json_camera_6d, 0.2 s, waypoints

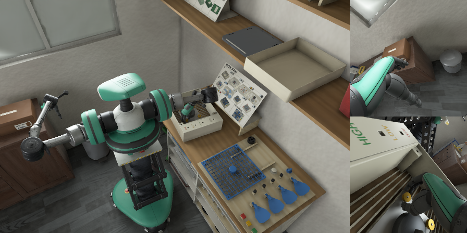R 91 25 1940, -1 66 75, -77 48 -43, 31, tips 14 23 124, 24 69 126, 7 70 125, -10 39 61, -22 39 55. L -779 -23 1607, 0 67 74, 77 48 -43, 96, tips 15 12 123, 21 -106 124, 4 -106 125, -13 -107 122, -28 -104 102. Base. Camera 2271, -1 -67 -74
{"right": {"position": [0.091, 0.025, 1.940], "rotation": [0.639, 0.580, -0.505, -0.769, 0.475, -0.428], "gripper": 0.031, "thumb": [0.014, 0.023, 0.124], "index": [0.024, 0.069, 0.126], "middle": [0.007, 0.070, 0.125], "ring": [-0.010, 0.039, 0.061], "little": [-0.022, 0.039, 0.055]}, "left": {"position": [-0.779, -0.023, 1.607], "rotation": [0.642, -0.572, 0.511, 0.767, 0.477, -0.430], "gripper": 0.096, "thumb": [0.015, 0.012, 0.123], "index": [0.021, -0.106, 0.124], "middle": [0.004, -0.106, 0.125], "ring": [-0.013, -0.107, 0.122], "little": [-0.028, -0.104, 0.102]}, "base": [0.000, 0.000, 0.000]}

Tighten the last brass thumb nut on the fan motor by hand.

{"right": {"position": [0.091, 0.024, 1.941], "rotation": [0.925, 0.284, -0.251, -0.379, 0.689, -0.617], "gripper": 0.032, "thumb": [0.015, 0.023, 0.124], "index": [0.023, 0.070, 0.126], "middle": [0.007, 0.071, 0.125], "ring": [-0.010, 0.039, 0.063], "little": [-0.022, 0.039, 0.058]}, "left": {"position": [-0.779, -0.023, 1.607], "rotation": [0.642, -0.572, 0.511, 0.767, 0.477, -0.430], "gripper": 0.096, "thumb": [0.015, 0.012, 0.123], "index": [0.021, -0.106, 0.124], "middle": [0.004, -0.106, 0.125], "ring": [-0.013, -0.107, 0.122], "little": [-0.028, -0.104, 0.102]}, "base": [0.000, 0.000, 0.000]}
